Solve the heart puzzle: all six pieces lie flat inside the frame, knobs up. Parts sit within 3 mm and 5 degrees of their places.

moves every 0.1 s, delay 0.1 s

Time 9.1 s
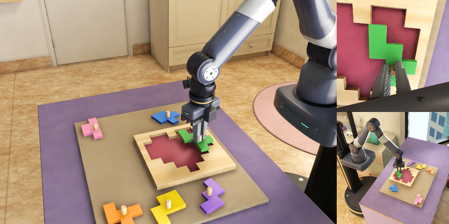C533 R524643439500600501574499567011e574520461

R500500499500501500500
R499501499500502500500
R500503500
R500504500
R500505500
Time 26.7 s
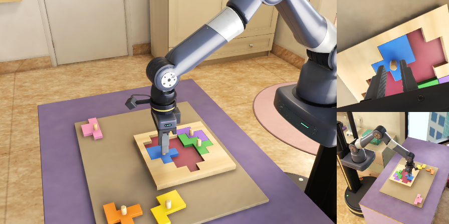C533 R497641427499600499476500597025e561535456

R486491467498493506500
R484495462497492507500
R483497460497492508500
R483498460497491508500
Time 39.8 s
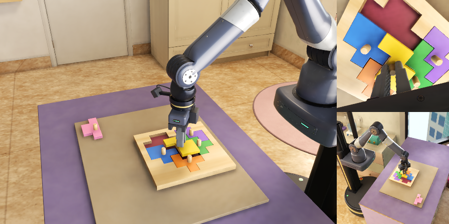C533 R510643434500600500529500596011e567527459

R502502499
R502504500
R501505501
R501505501
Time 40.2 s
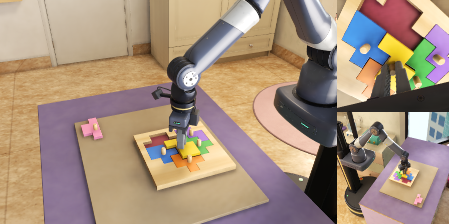C533 R510644433500600501529500596011e567528458

R501504500
R501504500
R501503500
hold
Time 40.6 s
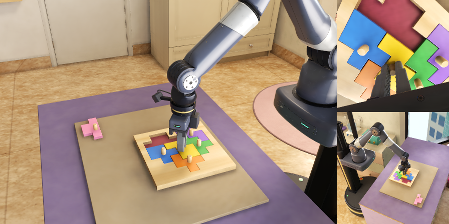C533 R510647433500600501529499596011e566529458

hold
R500499501499500500514
hold
hold
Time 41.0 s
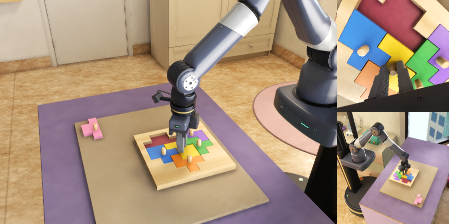C533 R510647433500600500529500596021e566529458

hold
R501497500
R501487501
R498479502500500501500
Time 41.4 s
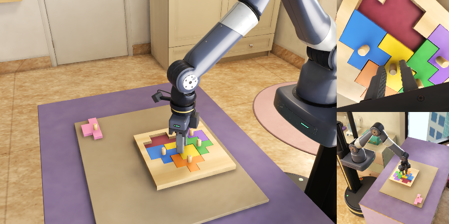C533 R510647433500600500529500596025e566529458

R487479506501498502500
R475485511501495503500
R464492515501493505500
R457495518501492507500
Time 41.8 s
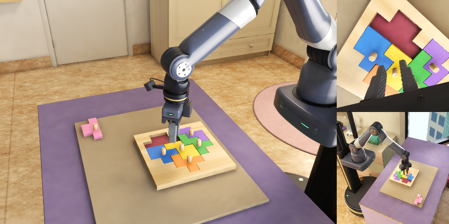C533 R505639435497600501526500597025e567527460

R454497519501492507500
R454498519501492507500
R454499519501492507500
R455499518501492507500
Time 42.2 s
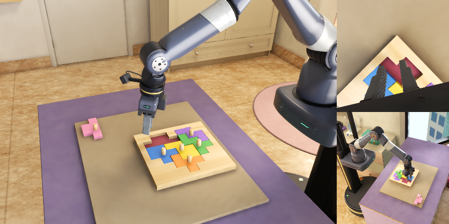C533 R482638444486599501512500599025e560533464

R454500518500492507500
R454500518500492508500
R454500518500492508500
R456502518500492507500
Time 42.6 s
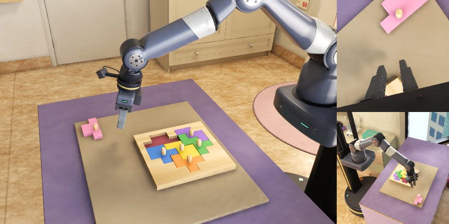C533 R462638452476597500500500600025e552543468

R457506517499492507500
R462508515499493506500
R471508511499495505500
R481506507500496504500
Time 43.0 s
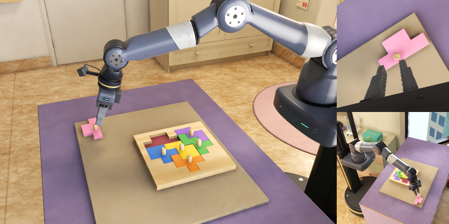C533 R444641459468595496489501599025e543558473

R491503504
R498500501
hold
hold
hold
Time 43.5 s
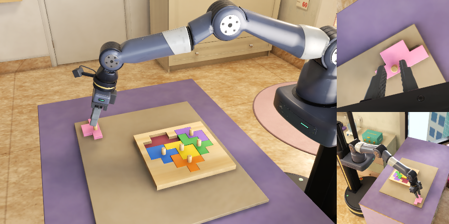C533 R440642461466594495486500599025e541564474

hold
R501499499
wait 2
R501501501
R501507501
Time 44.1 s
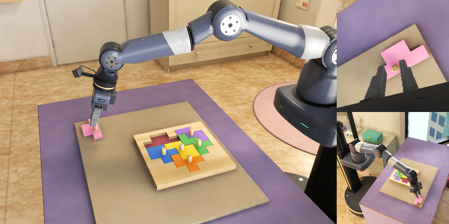C533 R440642460466594495486500599025e541564474

R501513502
R501512502
R501508501500500501474
R501504500
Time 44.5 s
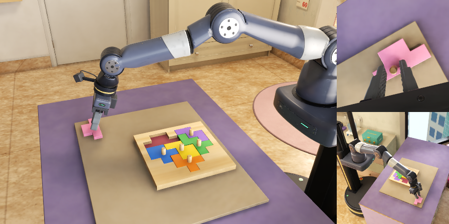C533 R441646461466594495486500599025e541566474

hold
hold
hold
hold
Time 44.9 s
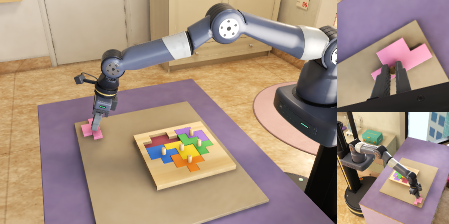C533 R441648461465594495486500599012e541566474

R501497501
R501489501
R501481500500501500500
R504476499500503500500
R508476498500506500500
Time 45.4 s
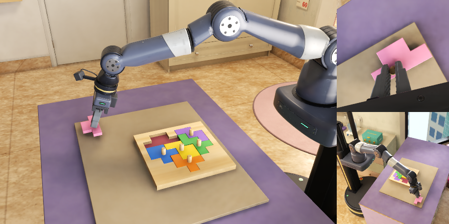C533 R441645461465594495486500599011e541564474

R516481495500513500500
R525487492500521500500
R533491490500529500500
R538494488500533499500
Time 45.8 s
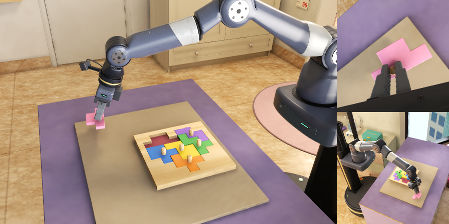C533 R445637459465594500501500600011e546552471

R540496487500535499500
R540497487500535500500
R541498487500536500500
R542500487500536500500
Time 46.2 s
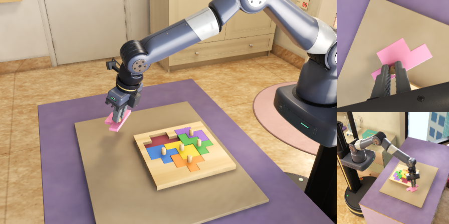C533 R464634453470594519555501584011e554541464

R542501487500536499500
R540501487500535499500
R536502489500531500500
R532503490500527500500
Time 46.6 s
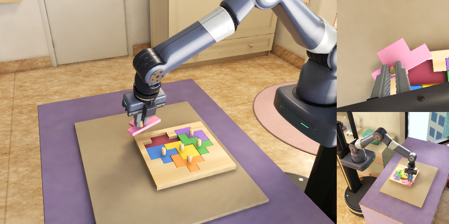C533 R481635447485594531590500544011e558538457

R523506493500520500500
R515509495500514500500
R509513498500507499500
R504514499499502500500
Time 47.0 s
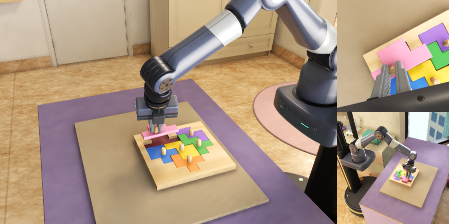C533 R492638443495594535599500513011e560538454

R501510500499501500500
R501505501
hold
hold
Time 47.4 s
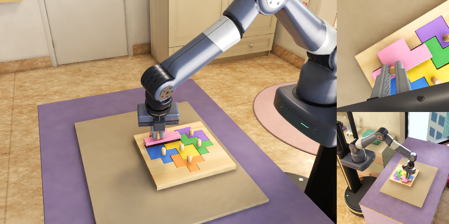C533 R493642443496594535599500511011e559540453

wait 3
R500500501
R499501501
R499503501
R500504501
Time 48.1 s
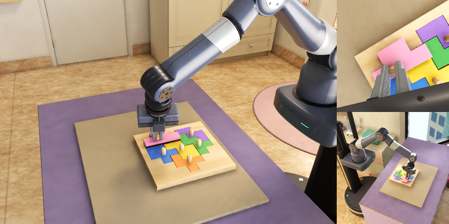C533 R492643443496594535599500511011e558541453

R501505501
R501505501
R500504500
R500503500
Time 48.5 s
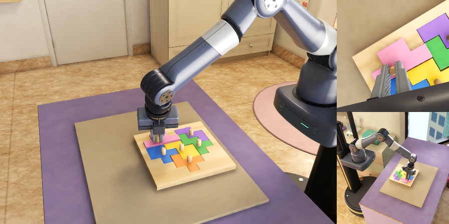C533 R492645443496594535599500511011e558542453

R501502501
hold
hold
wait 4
R500500501500500500515
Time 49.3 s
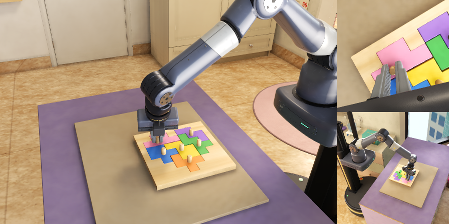C533 R492646443496594534599500511011e557543452

hold
hold
R501499501
R501495501
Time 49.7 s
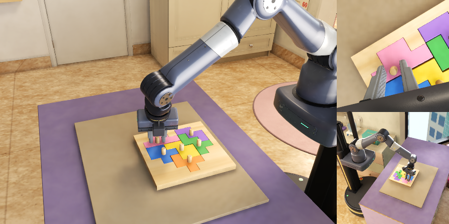C533 R492647443496594535599500511026e557543452

R500485501
R502474502
R508464503
R516459506
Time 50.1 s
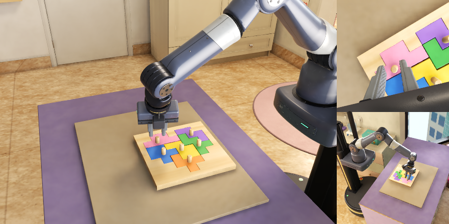C533 R493639443496594535599500511026e559540453

R524459509
R530464511
R532471511
R527480510
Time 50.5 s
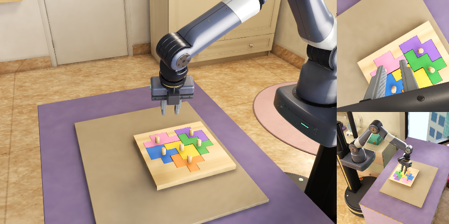C533 R504622447496594534599500511026e570525458

R515490506
hold
hold
hold
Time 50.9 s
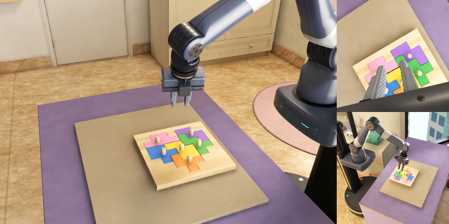C533 R509619449496594534599500511026e576519460

hold
hold
R501499501
hold
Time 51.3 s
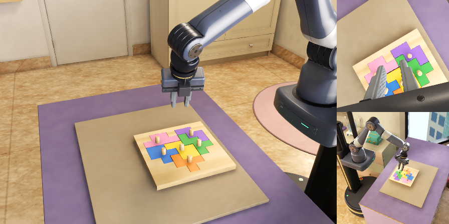C533 R509619449496594535599500511026e576519460

hold
hold
hold
hold
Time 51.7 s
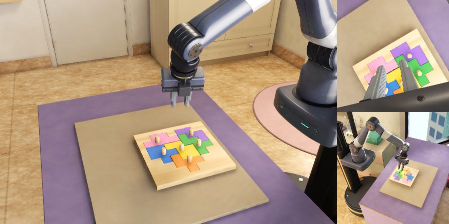C533 R509619449496594535599500511026e576519460

done
